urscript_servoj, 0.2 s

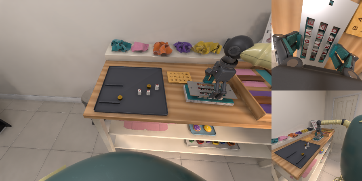R joints 104 48 81 113 99 88 -42, 678 -174 898, 0 0 -100, 96 26 0, 106. Torso joints 504. Camera 125 29 1353, 63 26 -73, 37 -93 0
servoj([1.8219, 0.8458, 1.4170, 1.9711, 1.7349, 1.5416, -0.7273])
rq_move(15)
set_torso([0.504])

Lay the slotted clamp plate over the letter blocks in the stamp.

servoj([1.8215, 0.8444, 1.4167, 1.9716, 1.7347, 1.5407, -0.7254])
rq_move(41)
